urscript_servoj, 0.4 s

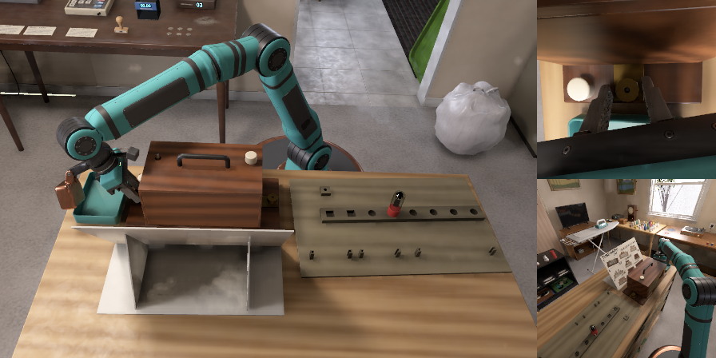R joints 57 21 78 12 104 28, 496 -580 46, -4 45 -89, 100 9 0, 37. Camera 1329 -367 954, -68 11 -72, 11 99 5
servoj([0.9920, 0.3734, 1.3637, 0.2177, 1.8102, 0.4928])
rq_move(169)

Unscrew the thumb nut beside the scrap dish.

servoj([1.0664, 0.2430, 1.5479, 0.4665, 1.4602, 1.2969])
